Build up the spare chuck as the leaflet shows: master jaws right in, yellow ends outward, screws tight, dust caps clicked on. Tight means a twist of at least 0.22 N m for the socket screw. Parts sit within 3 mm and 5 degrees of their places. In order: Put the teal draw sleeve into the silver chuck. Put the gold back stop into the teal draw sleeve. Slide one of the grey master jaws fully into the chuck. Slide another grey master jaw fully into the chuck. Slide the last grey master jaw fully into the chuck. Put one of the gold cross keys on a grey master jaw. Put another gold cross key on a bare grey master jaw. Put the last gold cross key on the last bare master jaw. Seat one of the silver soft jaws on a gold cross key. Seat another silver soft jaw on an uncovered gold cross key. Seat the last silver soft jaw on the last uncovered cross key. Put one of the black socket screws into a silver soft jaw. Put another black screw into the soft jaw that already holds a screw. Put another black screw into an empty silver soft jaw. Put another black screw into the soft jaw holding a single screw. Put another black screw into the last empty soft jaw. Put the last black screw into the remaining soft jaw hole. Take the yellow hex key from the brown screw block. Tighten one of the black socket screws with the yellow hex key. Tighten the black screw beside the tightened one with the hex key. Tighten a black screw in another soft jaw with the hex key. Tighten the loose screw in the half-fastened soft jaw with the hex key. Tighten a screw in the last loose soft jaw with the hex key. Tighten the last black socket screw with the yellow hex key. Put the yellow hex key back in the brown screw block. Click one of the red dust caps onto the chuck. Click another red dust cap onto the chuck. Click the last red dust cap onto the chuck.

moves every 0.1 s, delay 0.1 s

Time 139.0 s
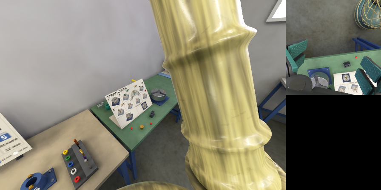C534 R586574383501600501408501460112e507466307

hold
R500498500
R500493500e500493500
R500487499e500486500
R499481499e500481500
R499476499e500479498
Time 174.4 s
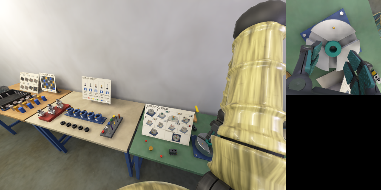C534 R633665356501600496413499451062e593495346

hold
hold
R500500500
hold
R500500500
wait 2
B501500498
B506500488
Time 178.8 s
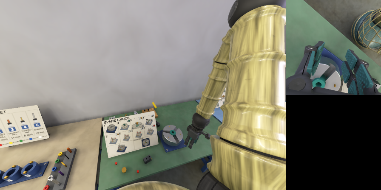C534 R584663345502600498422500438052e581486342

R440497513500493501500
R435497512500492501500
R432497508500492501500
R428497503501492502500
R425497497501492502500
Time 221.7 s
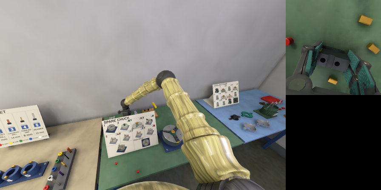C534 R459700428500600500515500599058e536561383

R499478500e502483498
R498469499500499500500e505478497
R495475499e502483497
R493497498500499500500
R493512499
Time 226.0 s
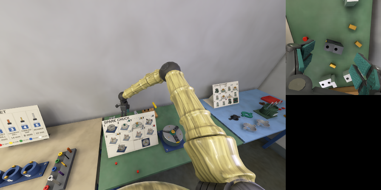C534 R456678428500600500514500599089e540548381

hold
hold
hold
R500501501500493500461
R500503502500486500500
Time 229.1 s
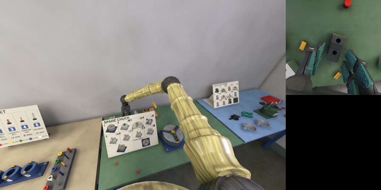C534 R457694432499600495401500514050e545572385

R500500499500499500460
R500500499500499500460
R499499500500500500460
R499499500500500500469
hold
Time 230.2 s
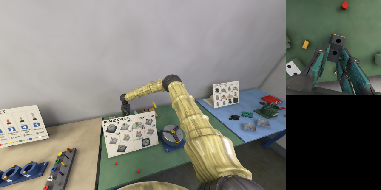C534 R457688432499600495402500517026e547569385

R503436499500522500500
R510435498499527500500
R527446495499531499500e531457490
R545460493499534499500e542459487
R558477491500536500500
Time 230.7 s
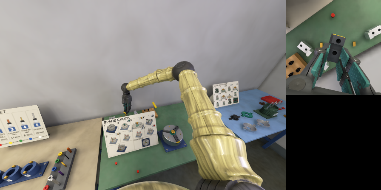C534 R465658430497600497420500560026e558548381

R564490490500537500500
R566497489499537500500
R566498489499536499500
R566498488499535499500
R565497488499533499500
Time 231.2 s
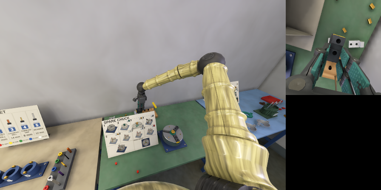C534 R499655425495600500476499597026e586535372

R565498489499530499500
R565498488500526499500
R564498485500520500500e551497470
R561498478500513500500
R550498463499506499500
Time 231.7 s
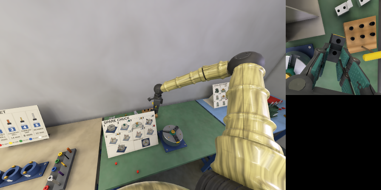C534 R534655418495600502523499597026e614531358

R536499449499502499500
R520501441
R509505439
R503515449
R501524464
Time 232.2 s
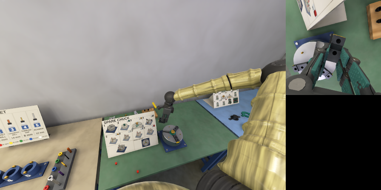C534 R549657391496600503527499596026e638534340

R500525481
R500519493
R500509498
hold
hold
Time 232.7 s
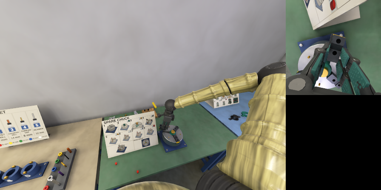C534 R549668383496600501527500596026e638538341

R499498499
hold
hold
R499498499
hold
hold
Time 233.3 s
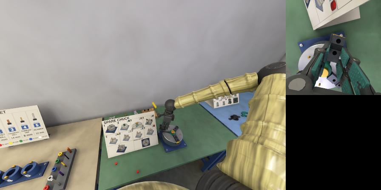C534 R549667383496600502527499596026e638538342

hold
R496499500501500501500
R493500500
R489502501
R487503502500500501500
R487504503
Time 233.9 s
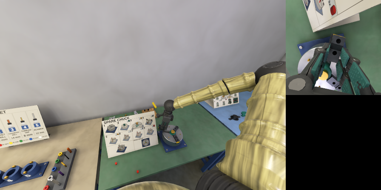C534 R546668384496600502527499596026e635537344

R490506503
R493508501
R495510498
R497510496
R498509496
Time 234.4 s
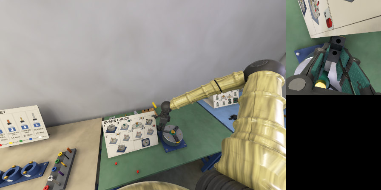C534 R542673385495600502527499596026e629538350

R499507496
R499504496
R499502497
hold
hold
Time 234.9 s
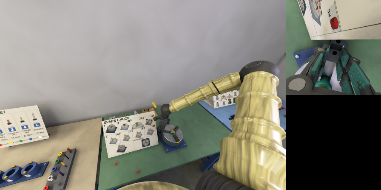C534 R541677383495600502527499596026e628539352

hold
R500498499
R501498499
R503499499
R504499498
R505499497
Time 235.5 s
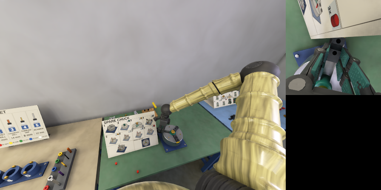C534 R542678383495600502527499596026e629539351

R505498497
R506498498
R506499498
R505499498
R505499498
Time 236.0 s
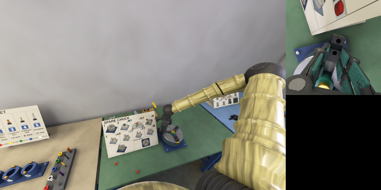C534 R545677382495600502527499596026e632540349

R505499498
R505499498
R505499498
R505500498
R505500498
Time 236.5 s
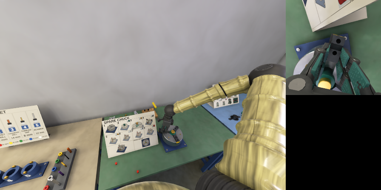C534 R548677381495600502527499596026e635541346

R505500498
R505500498
R505500498
R505500498
R505500498
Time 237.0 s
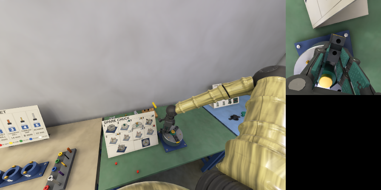C534 R551678380495600503527499596026e638542344

R505500498
R506500498e507504494
R504500498e503503497
Re500501500
hold
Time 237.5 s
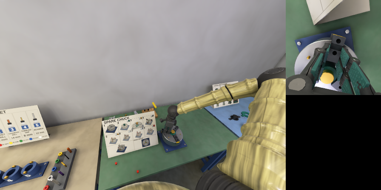C534 R554677380495600503527499596026e641543341

hold
R499500499500500499511
hold
R499500500
hold
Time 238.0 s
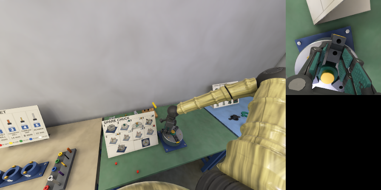C534 R554678379496600503527499596037e641543341

hold
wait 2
R498499500
R495500501499500498500
R493500502
R492500502499500497500
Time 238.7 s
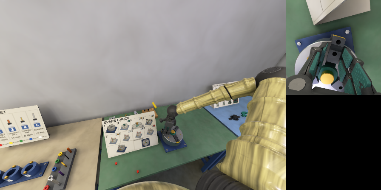C534 R553678380496600502527499596037e638542343

R493500501499500497500
R493500502
R496501501500500499500
R498500500500500499500
hold
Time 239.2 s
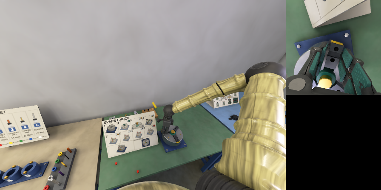C534 R550678381500600501527499596037e632539348

hold
R500499500500500500463
hold
hold
hold
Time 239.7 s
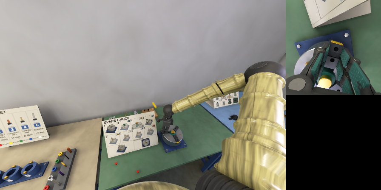C534 R549678381501600500527499596026e631539349

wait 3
R500500499
R503500499
R505500498
R505500498
R505500498
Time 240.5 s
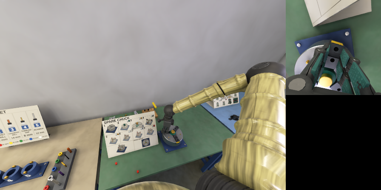C534 R551678380501600501527499596026e633539348

R505500498
hold
R501500499
hold
hold
R500500499500500500512
